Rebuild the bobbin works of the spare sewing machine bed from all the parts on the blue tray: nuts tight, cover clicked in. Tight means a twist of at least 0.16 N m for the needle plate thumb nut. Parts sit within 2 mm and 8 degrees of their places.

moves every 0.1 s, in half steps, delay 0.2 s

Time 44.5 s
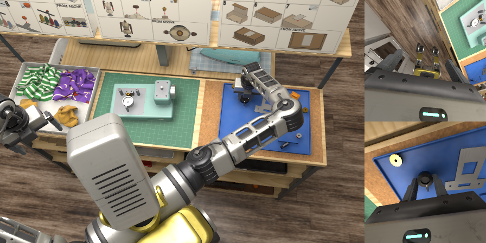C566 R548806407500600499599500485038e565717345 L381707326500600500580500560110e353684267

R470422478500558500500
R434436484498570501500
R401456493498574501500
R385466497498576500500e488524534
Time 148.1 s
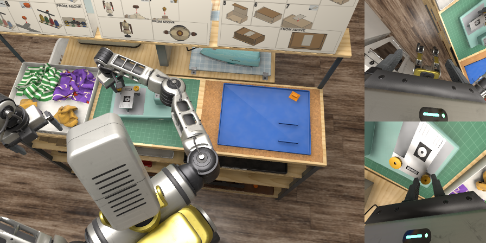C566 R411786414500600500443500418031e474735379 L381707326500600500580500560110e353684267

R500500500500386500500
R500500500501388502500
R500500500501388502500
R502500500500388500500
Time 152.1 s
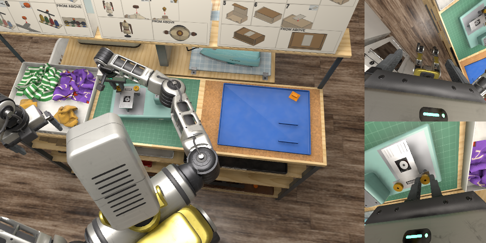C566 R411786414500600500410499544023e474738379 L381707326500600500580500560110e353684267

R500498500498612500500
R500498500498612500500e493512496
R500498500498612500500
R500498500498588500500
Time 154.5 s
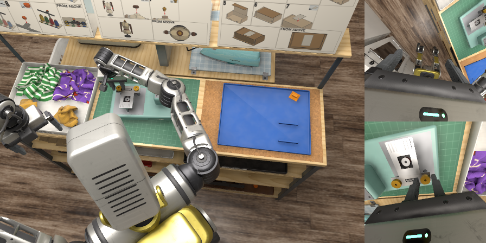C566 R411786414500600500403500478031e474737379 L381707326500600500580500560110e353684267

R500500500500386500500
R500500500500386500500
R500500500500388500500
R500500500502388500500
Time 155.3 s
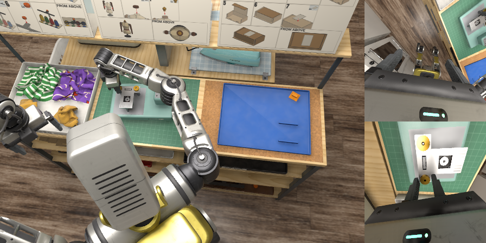C566 R411786414500600500534500406031e474734379 L381707326500600500580500560110e353684267

R500500500500388500500
R500498500500388500500
R500500500500388500500
R500500500500388502500
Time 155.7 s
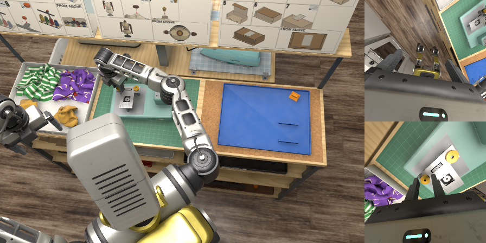C566 R411786414500600500593500463031e474733380 L381707326500600500580500560110e353684267

R500500500500388502500
R500500500502388500500
R500500500502396500500
R500500500500434500500
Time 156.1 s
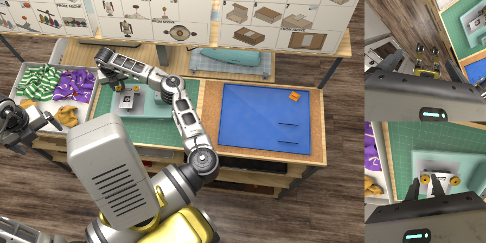C566 R411786414500600500584500554031e475732380 L381707326500600500580500560110e353684267

R500500500500476500486
hold
hold
hold
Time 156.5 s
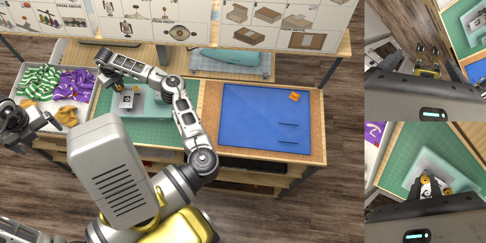C566 R411786414499600500572500569023e475732380 L381707326500600500580500560110e353684267

R500500500500508500493
R500500500500548500500
R500500500500590500500
R500500500498608500500
R500500500498612500500e494510499
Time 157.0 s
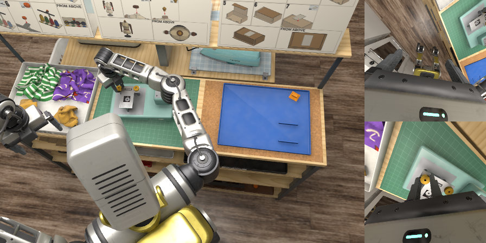C566 R411786414499600500592500540023e475732380 L381707326500600500580500560110e353684267

R500500500498612500500
R500500500500612500500
R502500500500612498500
R502500500498612500500
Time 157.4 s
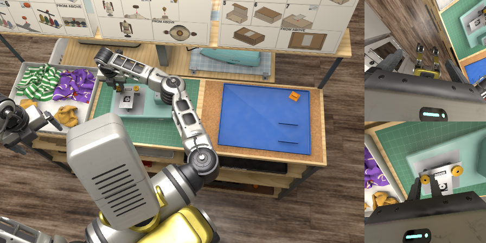C566 R411786414499600500595501469023e475734380 L381707326500600500580500560110e353684267

R502500500498612500500
R502500500498612500500
R502500500499614498500
R502500500499614498500
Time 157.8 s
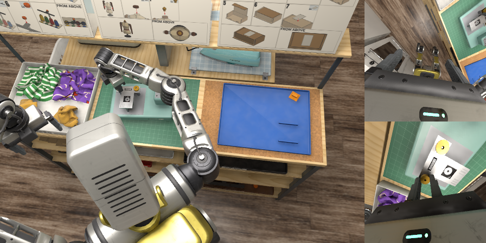C566 R411786414499600500540500408023e475735379 L381707326500600500580500560110e353684267

R502500500498612500500
R502500500498612500500
R502500500498612500500
R502500499498612500500
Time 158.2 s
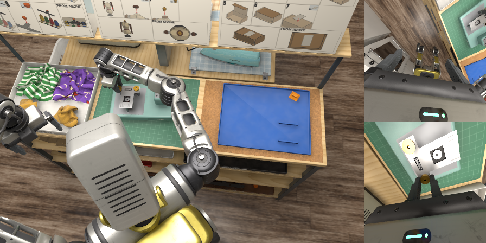C566 R411786414499600500458500409023e474735379 L381707326500600500580500560110e353684267

R502500499498612500500
R502498499498614500500e497514497
R500498498498614500500
R500498498498612500500
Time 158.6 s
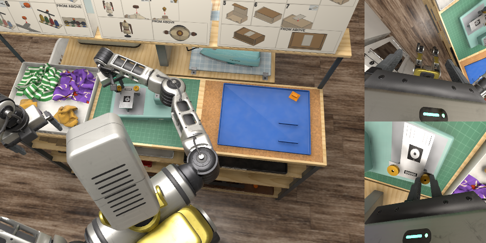C566 R411786414500600500404500472023e474737379 L381707326500600500580500560110e353684267

R500498498498612500500
R500498498500612500500
R500498498498612500500
R500498498498612500500
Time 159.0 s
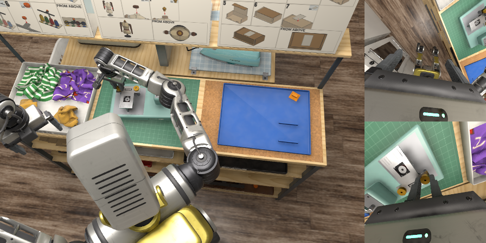C566 R411786414499600500415499553023e474739378 L381707326500600500580500560110e353684267

R500498500498612500500
R500498500498604500500
R500498500498566500500
hold
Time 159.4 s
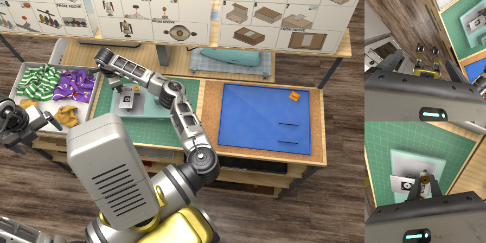C566 R411786414499600500483500599023e473740378 L381707326500600500580500560110e353684267

R500498500500504500500
hold
hold
R500498500500500500514
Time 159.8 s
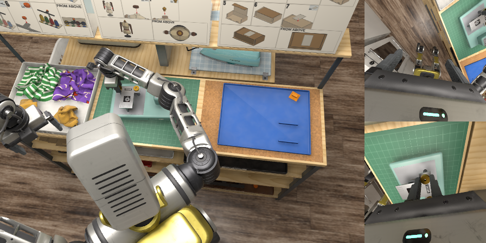C566 R411786414500600500503500600023e473740378 L381707326500600500580500560110e353684267

R500498500500500500508
R500500500500492500500
R500502500500452500500
R500502500500410500500
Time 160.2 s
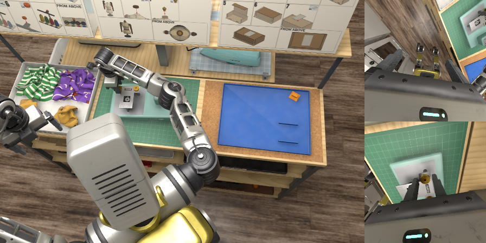C566 R411786414499600500502500600031e473740378 L381707326500600500580500560110e353684267

R500500500500392500500
R500500500502388500500
R500500500502388500500
R500500500500388500500
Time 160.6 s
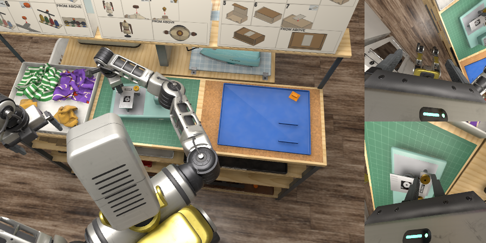C566 R411786414500600500432500574031e473738378 L381707326500600500580500560110e353684267

R500500500500388500500
R500500500502388500500
R500498500502388500500
R500500500500388500500
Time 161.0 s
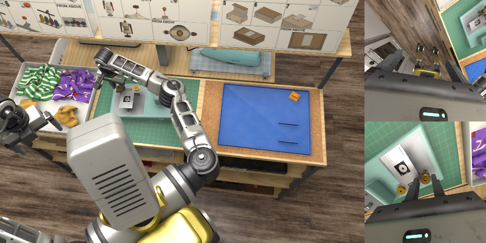C566 R411786414500600500400500509031e474737379 L381707326500600500580500560110e353684267

R500500500500388500500
R500500500500388500500
R500500500500388502500
R500500500500388502500
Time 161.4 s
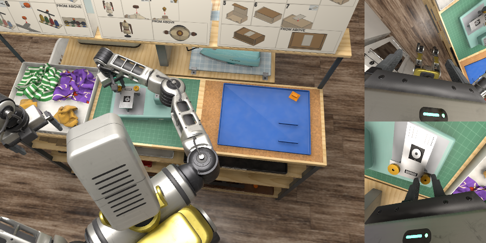C566 R411786414500600500427500432031e474735379 L381707326500600500580500560110e353684267

R500500500502388500500
R500500500502388500500
R500500500500386500500
R500500500500386500500
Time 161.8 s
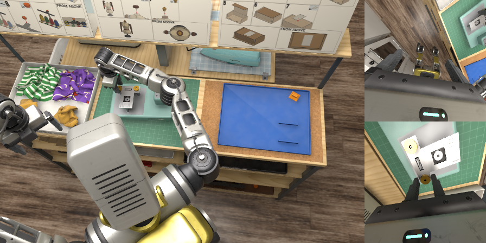C566 R411786414500600500503500400031e474734379 L381707326500600500580500560110e353684267

R500500500500388500500
R500498500502388500500
R500498500502388500500
R500500500500388500500
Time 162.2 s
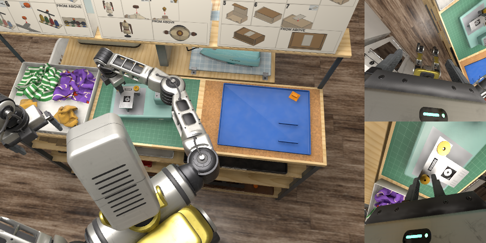C566 R411786414500600500577500436031e475733380 L381707326500600500580500560110e353684267

R500502500500388500500
R500500500500388500500
R500500500500388500500
R500500500500396500500
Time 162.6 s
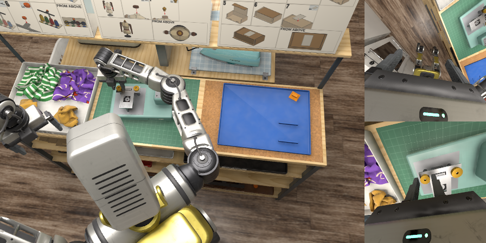C566 R411786414500600500599500515031e475732380 L381707326500600500580500560110e353684267

R500500500500434500500
R500500500500476500486
R500500500
hold
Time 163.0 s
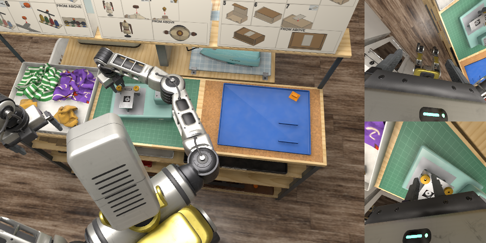C566 R411786414500600500572500569026e475732380 L381707326500600500580500560110e353684267

hold
R500500500500508500493
R500500500500546500500
R500500500500586500500
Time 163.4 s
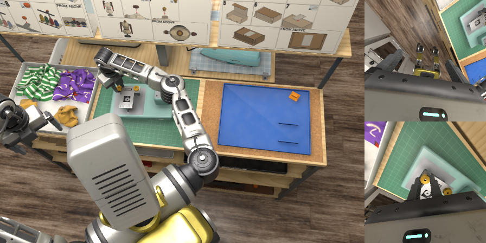C566 R411786414500600500574500568023e475732380 L381707326500600500580500560110e353684267

R500500500500604500500
R500500500500606500500e498510500
R500500500498606500500
R500500500498608500500
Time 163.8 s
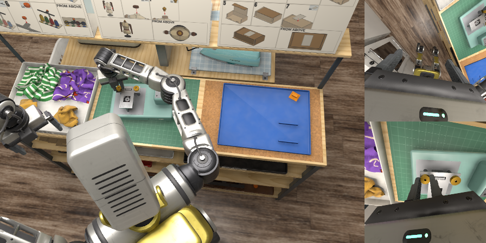C566 R411786414500600500600500503023e475733380 L381707326500600500580500560110e353684267

R500500500500608500500
R502500500500608500500
R502500500498608500500
R502500500498608500500
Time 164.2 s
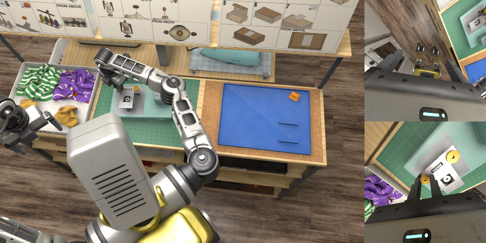C566 R411786414499600500571501430023e475734380 L381707326500600500580500560110e353684267

R502500500499608498500
R502500500499606498500
R502500500498606500500
R502500500498608500500
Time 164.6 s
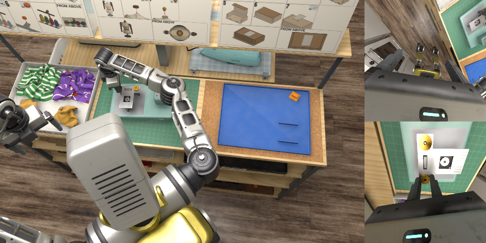C566 R411786414500600500489500401023e474735379 L381707326500600500580500560110e353684267

R502500500498608500500
R502500499498608500500
R502500499498608500500
R502500499498608500500e497514497
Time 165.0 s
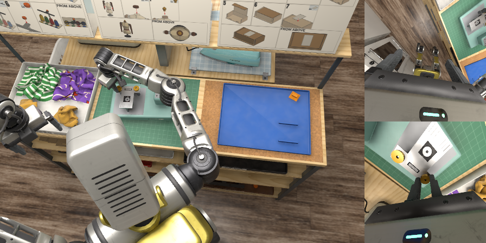C566 R411786414500600500427500432023e474735379 L381707326500600500580500560110e353684267

R500500500500608500500
R500500502500608498500
R500500502500608500500
R502500500500610500500
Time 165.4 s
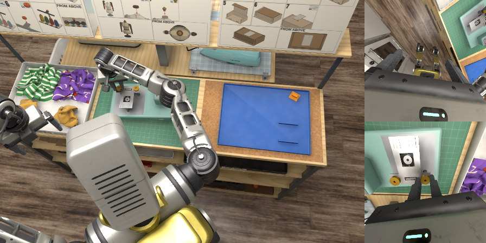C566 R411786414500600500400500505022e474738379 L381707326500600500580500560110e353684267

R502500500498610500500
R500500498498602500500
R500500498498564500492
hold
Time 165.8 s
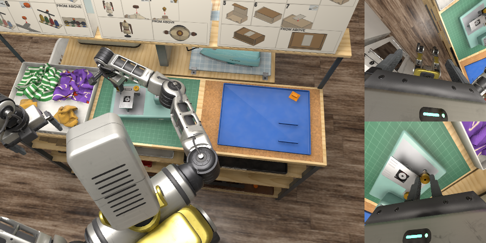C566 R411786414499600500434499575022e474739378 L381707326500600500580500560110e353684267

R500500500500506498500
hold
R500500500500502500500
hold
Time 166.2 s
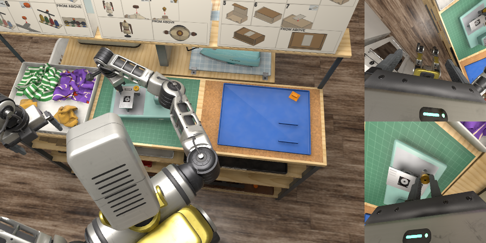C566 R411786414500600500441500581022e473739378 L381707326500600500580500560110e353684267

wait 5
R500502500
hold
hold
R500502500500530500500
R500502500500554500500
R500502500500542500504
hold
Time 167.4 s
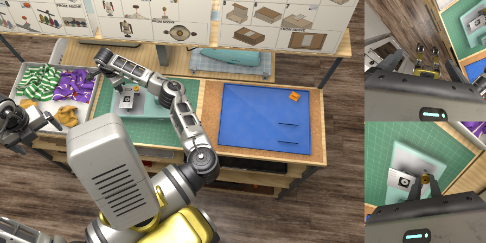C566 R411786414500600500458500591023e473739378 L381707326500600500580500560110e353684267

hold
hold
hold
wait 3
R500502500500500500514
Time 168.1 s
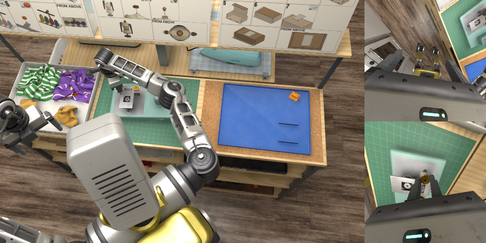C566 R411786414500600500464500593023e473739378 L381707326500600500580500560110e353684267

R500502500500500500508
hold
R500498500
R500490500
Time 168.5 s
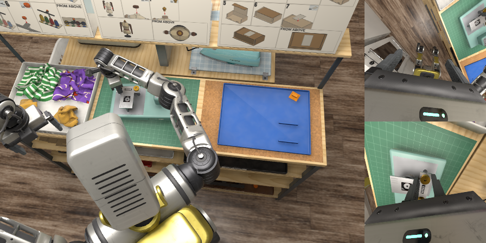C566 R411786414500600500464500593031e473739378 L381707326500600500580500560110e353684267

R500478500
R499472485
R497472462
R518474449500498500500
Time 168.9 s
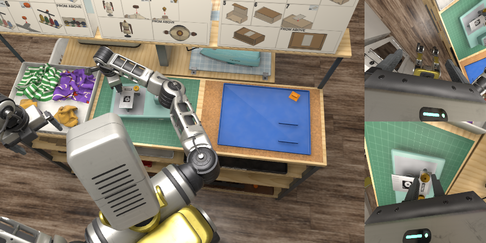C566 R411782412500600501464499593031e474738379 L381707326500600500580500560110e353684267

R561472451500492498500
R599470464503488497505e611492525
R621476477503486497500e628466522
R631482484501484496500e633468509
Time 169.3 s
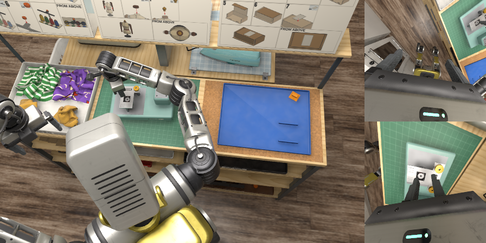C566 R426776403501600503458497591036e489739382 L381707326500600500580500560110e353684267

R633488485501484496500e629482494
R633492487501484494500
R633496487501484494500
R633500487501484494500
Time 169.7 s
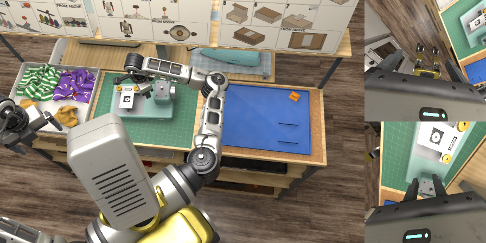C566 R451773400503600505449497586036e518734382 L381707326500600500580500560110e353685267

R635504487503484495500
R633508487503484497500
R631516486501486494500
R628526488501486494504
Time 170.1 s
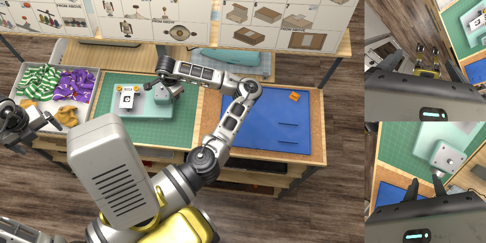C566 R479774397505600508439496579036e544730369 L381707326500600500580500560110e353685267

R626532487503484495500
R626536487503484495500
R626536487501486494500
R625538487501486494500e543456405
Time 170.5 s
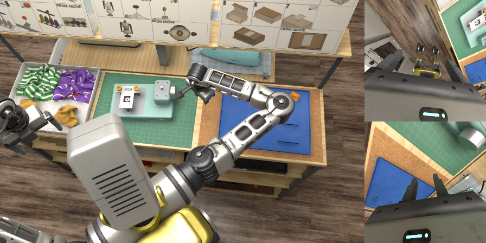C566 R507781394508599511430498572040e563720349 L381707326500600500580500560110e353685267

R624538489503484495500e532464411
R626534491503484495500e521466421
R627530493503486495500e515474430
R629522502503488497500
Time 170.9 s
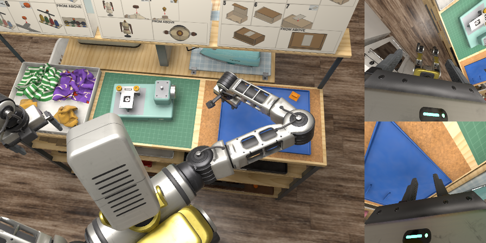C566 R538790391510598514422500562040e570711330 L381707326500600500580500560110e353685267

R628510514
R628502524500498498500
R626496532e502510499
R625498536e503524513
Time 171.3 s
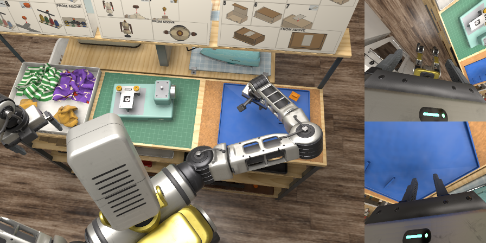C566 R563792394511598515419500559040e571709321 L381707326500600500580500560110e353684267

R625504538e500526527
R619512537e497530540
R610522539e492540552
R584534537
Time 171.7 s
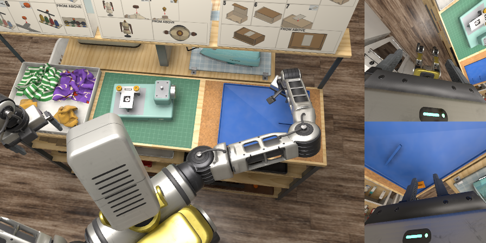C566 R593793402511598515419500559040e572714327 L381707326500600500580500560110e353684267

R546544530
R516536520
R502518511
hold
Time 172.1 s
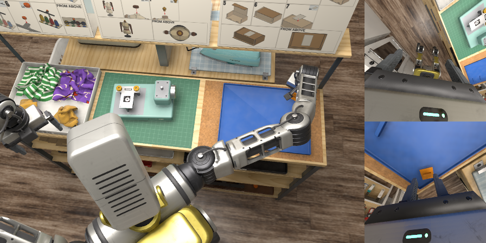C566 R602801407511598515419500559040e569721337 L381707326500600500580500560110e353685267

hold
hold
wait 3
R499512504500498500500
R500522508
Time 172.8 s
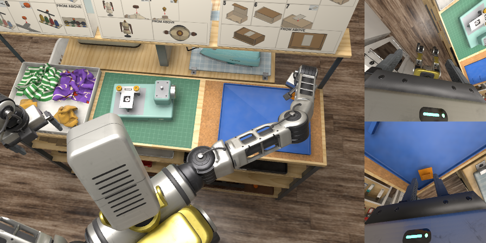C566 R602801408511598515419500559040e569722338 L381707326500600500580500560110e353685267

R500524508
R499520504500500498500
R500512500
hold
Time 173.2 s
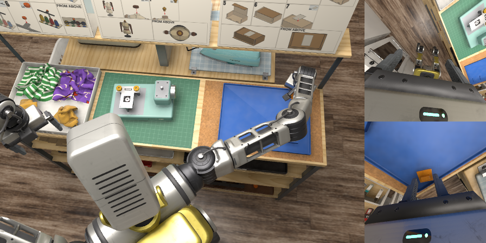C566 R602805409511598515419500558040e567723341 L381707326500600500580500560110e353685267

hold
R500500500500500500460
hold
hold
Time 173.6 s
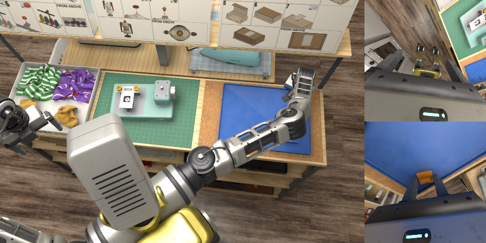C566 R602806409512598515419501558040e567723341 L381707326500600500580500560110e353685267

hold
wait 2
R498478493500498502500
R494456484500496502500
R484438465500494502500
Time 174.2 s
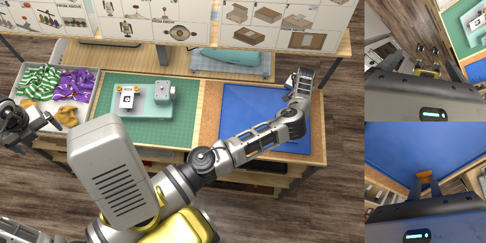C566 R602806409512598515419501558023e568723340 L381707326500600500580500560110e353685267

R468434451500492502500e521460421
R433454453500490500500e516464424
R395482465500488500500e507466444
R375498472500488502500e502472466
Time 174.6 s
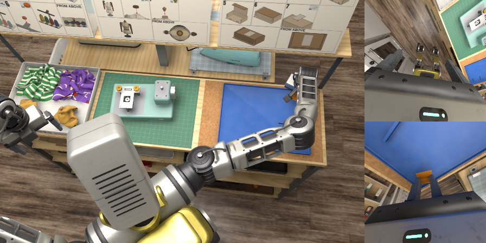C566 R597793401510598516416500554023e572715325 L381707326500600500580500560110e353684267

R371504473498490501500e499476477
R370502475498490501500e498484493
R369500479500490502500e497490503
R370494485500490502500e496494516
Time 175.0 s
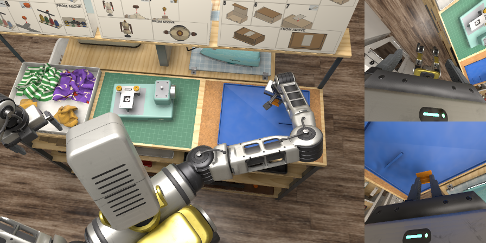C566 R567792394509598516411501546023e572709320 L381707326500600500580500560110e353684267

R371488490500488502500e495502530
R372480494498488501500e494510542
R372474500498490501500e493520554
R375470505500490502500
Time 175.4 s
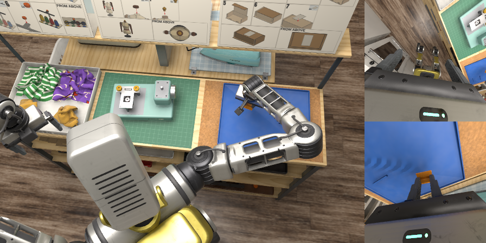C566 R539789392507598517408500538023e571709325 L381707326500600500580500560110e353684267

R377466508500488502500
R378466510500488500500
R378464512500490500500
R376464511500490500500
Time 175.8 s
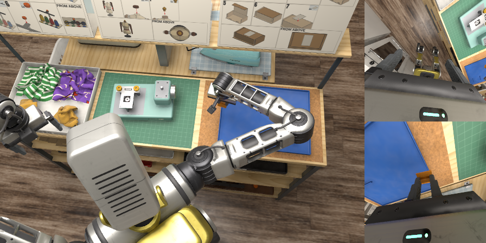C566 R515783393505598517405500531023e566716342 L381707326500600500580500560110e353684267

R376466509500490500500
R376472511500490500500
R374478511500488502500
R372488510500488500500e388534580
